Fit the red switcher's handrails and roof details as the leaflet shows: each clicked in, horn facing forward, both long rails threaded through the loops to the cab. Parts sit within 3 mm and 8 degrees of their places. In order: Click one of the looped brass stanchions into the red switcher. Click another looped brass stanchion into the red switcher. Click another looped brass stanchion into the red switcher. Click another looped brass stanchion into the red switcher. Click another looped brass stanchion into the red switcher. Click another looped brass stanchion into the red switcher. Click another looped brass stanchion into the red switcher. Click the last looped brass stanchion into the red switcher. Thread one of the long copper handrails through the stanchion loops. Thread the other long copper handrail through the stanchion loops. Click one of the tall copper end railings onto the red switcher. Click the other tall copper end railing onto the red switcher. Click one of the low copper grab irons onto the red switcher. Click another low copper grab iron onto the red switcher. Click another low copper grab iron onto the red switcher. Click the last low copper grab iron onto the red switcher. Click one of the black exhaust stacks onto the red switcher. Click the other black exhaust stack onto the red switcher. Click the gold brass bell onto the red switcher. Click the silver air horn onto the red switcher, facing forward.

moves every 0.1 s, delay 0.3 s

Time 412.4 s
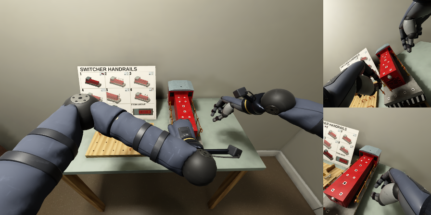C541 R554600350458590504498495600004t515532625i516560625m506543574r490540566l479539559e631564265 L518602329499589545514545412000t515460624i517447626m506456566r490458559l478459554e448559314

L499510500
L500512500e500514499
L500512500e499516499
L500510500e499511499
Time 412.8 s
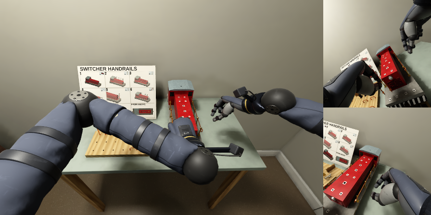C541 R554599350458590504498495600004t515532625i516560625m506543574r490540566l479539559e631564265 L518603329499589545514545412000t515460624i517447626m506456566r490458559l478459554e448559314

L500507500
L500504500
hold
hold
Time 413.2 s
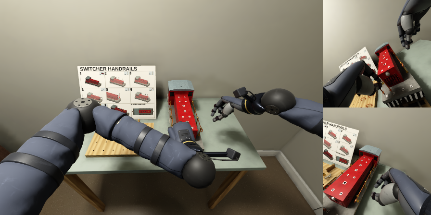C541 R554600350458590504498495600004t515532625i516560625m506543574r490540566l479539559e631564265 L518607329499589545514545412000t515460624i517447626m506456566r490458559l478459554e448564314

hold
Lt502495498
hold
hold
L499500500500499499500
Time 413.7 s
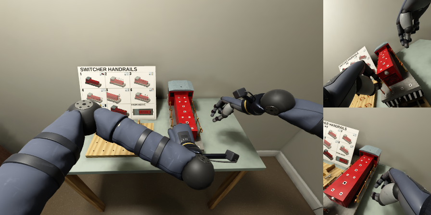C541 R554600350458590504498495600004t515532625i516560625m506543574r490540566l479539559e631564265 L518608329499589545514545412000t515460624i517447626m506456566r490458559l478459554e448565314

L499500501500499498500
hold
L500500500500500499500
hold
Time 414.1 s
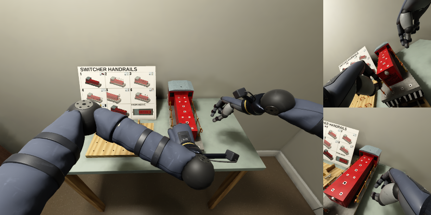C541 R554600350458590504498495600004t515532625i516560625m506543574r490540566l479539559e631564265 L518608329499589545515545412000t516460624i517447626m506456566r490458559l478459554e448565314

L500501499
L500502500
L500503500
L500503500
